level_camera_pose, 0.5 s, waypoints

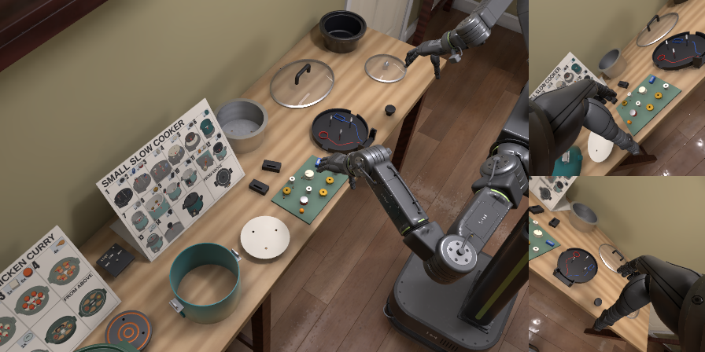R 471 1080 1212, 0 100 0, -83 0 55, 81, tips 13 -10 103, 18 89 104, 3 89 105, -11 90 102, -24 88 86. L 205 1184 892, 4 100 4, 69 0 -72, 81, tips 13 10 103, 18 -89 104, 3 -90 105, -11 -90 102, -24 -88 86. Base. Camera 1399, 0 80 60, 100 0 0
R618770553500600500417500555081t500500500i500500500m500500500r500500500l500500500 L551796473504600504569500428081t500500500i500500500m500500500r500500500l500500500 B500500500

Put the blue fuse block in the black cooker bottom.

L552800480500600500559500420081
